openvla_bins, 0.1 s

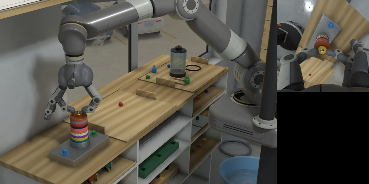R -203 67 1522, 0 92 40, -100 -3 7, 21, tips 0 -25 159, 30 95 176, 0 19 161, -30 95 176. Base. Camera 812, 1 -92 -39

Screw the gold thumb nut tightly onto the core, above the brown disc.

128 128 128 128 128 128 30 128 124 130 128 128 128 128 134 130 128 128 128 128 128 128
